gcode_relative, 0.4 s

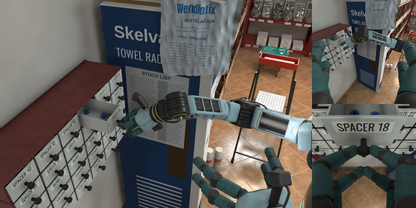R 681 -143 4, 80 0 -59, 0 -100 0, 13, tips 19 -15 129, 19 14 129, -19 5 126, -19 -5 126. L 313 133 243, 54 -83 -12, -84 -54 -4, 112, tips 19 66 131, 19 -66 131, -19 -66 131, -19 66 131. Camera 313 497 634, 30 -75 -59, -93 -36 -2

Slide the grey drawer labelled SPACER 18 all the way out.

T1 G91 G1 X-9.2 Y0.6 Z-0.1 A0.0 B0.0 C0.0 S0.0
